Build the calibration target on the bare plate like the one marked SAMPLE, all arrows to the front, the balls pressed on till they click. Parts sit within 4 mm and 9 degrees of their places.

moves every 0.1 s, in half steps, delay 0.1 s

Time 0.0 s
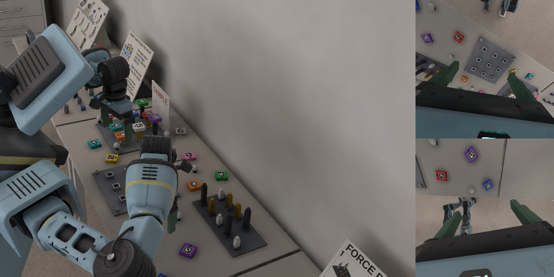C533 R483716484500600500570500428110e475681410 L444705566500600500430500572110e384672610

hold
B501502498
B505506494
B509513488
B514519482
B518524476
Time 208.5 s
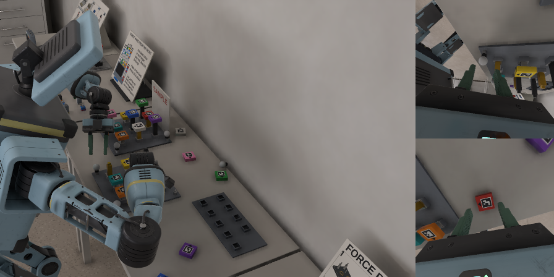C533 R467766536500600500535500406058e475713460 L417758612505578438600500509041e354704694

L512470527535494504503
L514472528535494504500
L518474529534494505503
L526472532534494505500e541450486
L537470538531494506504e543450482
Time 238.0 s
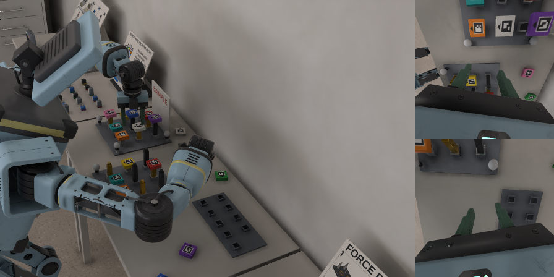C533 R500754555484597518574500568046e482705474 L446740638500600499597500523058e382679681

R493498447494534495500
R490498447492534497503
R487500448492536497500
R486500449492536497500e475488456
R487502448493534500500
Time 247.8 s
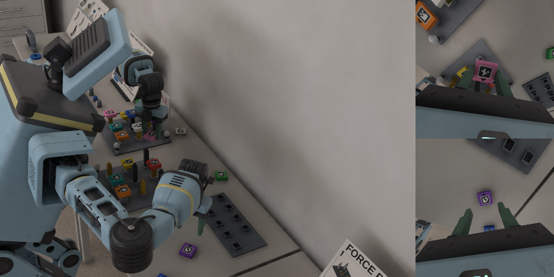C533 R505755515500600500592500461058e473700445 L463742620501600500591499458043e415680680

L432498461499536502500e493488502
L432500461500536500500
L430502460500538500500
L433496459500536500500
L433500462499534502500
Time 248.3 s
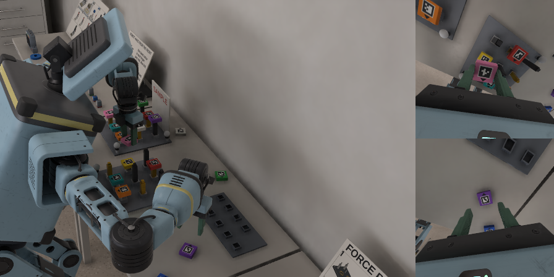C533 R505755515500600500592500461058e473700445 L442741608501600500568499427043e415677680

L438498466499532502500
L449498472499528502500
L460500480502522501500
L474500485500514500500
L484498491500508500500
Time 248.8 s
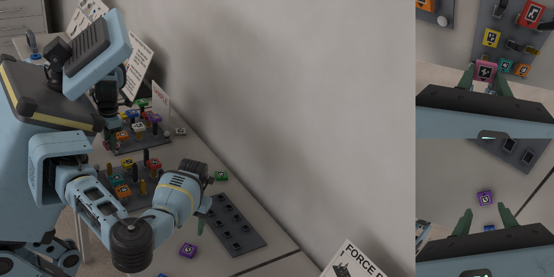C533 R505755515500600500592500461058e473700445 L430741602500600500550500413043e417676677

hold
L498500499
hold
hold
L500508500e500498500
L501518498e504504498
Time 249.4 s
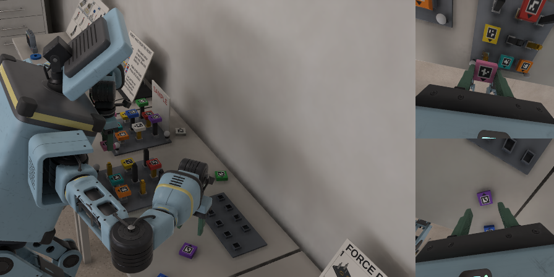C533 R505755515500600500592500461058e473700445 L429741601500600500548500412043e418676677

L500532497e511518496
L501544496e515524494
L501550496
L500550497499500502500
L501536498
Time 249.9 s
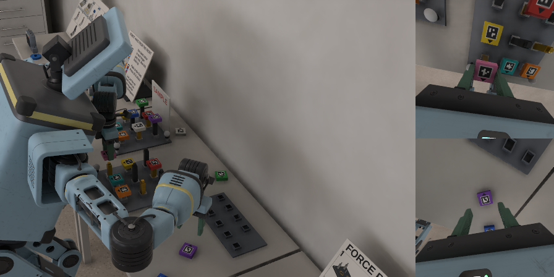C533 R505755515500600500592500461058e473700445 L429752600500600500548500412043e421681675

L502522501
L500510500
hold
hold
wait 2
L500502503503500500500
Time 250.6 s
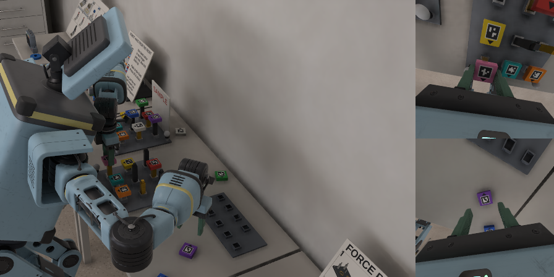C533 R505755515500600500592500461058e473700445 L429756600499600499548500412043e422685675

L500504503
L500504500
L500504500
L500504500
L500504500
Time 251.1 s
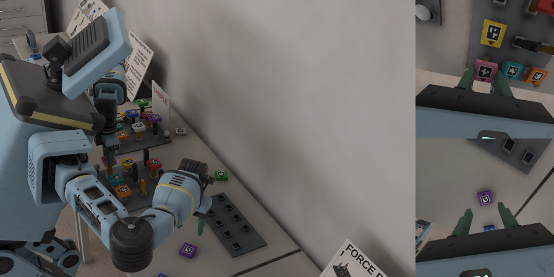C533 R505755515500600500592500461058e473700445 L429757600500600501548501412043e422685675

L500504500
L500506500
L500506500
L500504500
hold
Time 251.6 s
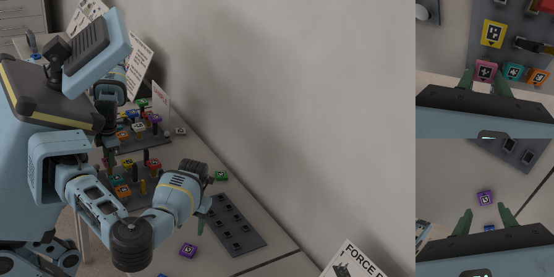C533 R505755515500600500592500461058e473700445 L429759600500600501548501412043e422686675

L500502500
L500504500
hold
L500502500
L498502499
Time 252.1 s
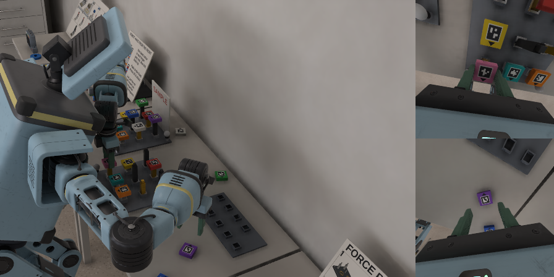C533 R505755515500600500592500461058e473700445 L429759600500600501548501412043e423687675

L498502499
L500502500
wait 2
L500502500500500500514
L500502500500500500513
hold
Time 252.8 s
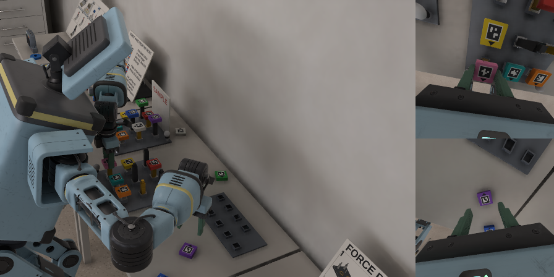C533 R505755515500600500592500461058e473700445 L429760600500600501548501412046e423687674

hold
hold
hold
L500492500
L500482500
L500466500
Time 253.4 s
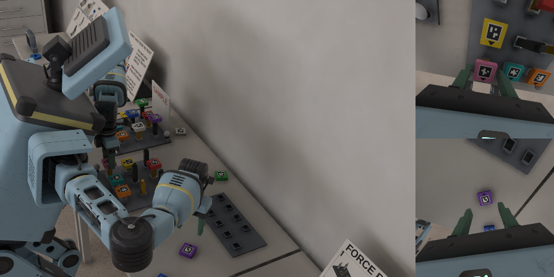C533 R505755515500600500592500461058e473700445 L429759600500600501548501412056e423687674

L502450501e489464504
Re500502500 L506438505500502500500e481458508
L513436510499506502500e478466513
L524454518498518503500e478484516
L532478524498530506503
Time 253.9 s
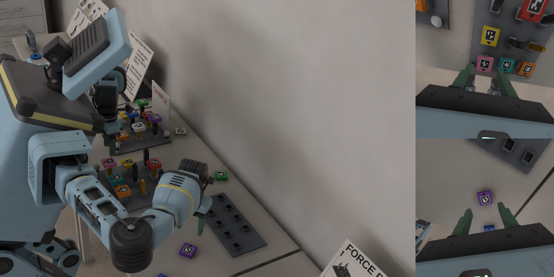C533 R505755515500600500592500461058e473700445 L431744601499600500544500410056e419678676

L538490526497536508500
L541496526498536509497
L540498527498536509500
L538496526500536507500
L540496527500536507500
